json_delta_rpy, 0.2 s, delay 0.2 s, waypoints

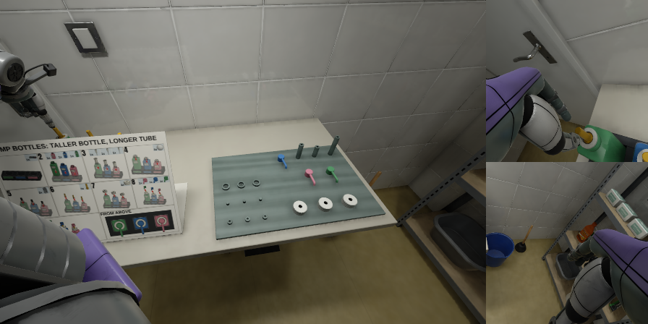R 439 -400 408, 0 0 -100, 100 0 0, 96, tips 15 -12 123, 21 106 124, 4 106 125, -13 107 122. L 169 821 229, 0 4 -100, 1 -100 -4, 10, tips 15 -29 125, 15 -65 125, 7 -43 74, -10 -40 66. Base. Head 37 46. Camera 133 49 558, 56 42 -72, 60 -80 0

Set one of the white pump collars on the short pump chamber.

{"right": {"position": {"x": 0.0, "y": 0.1, "z": 0.0}, "rotation": {"roll": 0.0, "pitch": 0.1, "yaw": 0.0}}, "left": {"position": {"x": -0.2, "y": 0.0, "z": 3.9}, "rotation": {"roll": 0.0, "pitch": 0.1, "yaw": 0.0}, "grip": 0.15, "thumb": {"thumb_x": 0.0, "thumb_y": 4.5, "thumb_z": 0.5}, "index": {"index_x": 0.0, "index_y": -6.5, "index_z": 1.5}, "middle": {"middle_x": -0.5, "middle_y": -0.6, "middle_z": 5.1}, "ring": {"ring_x": 0.0, "ring_y": 0.0, "ring_z": 0.1}}, "base": {"forward": 0.5, "left": -0.3, "turn_left": 0.0}}
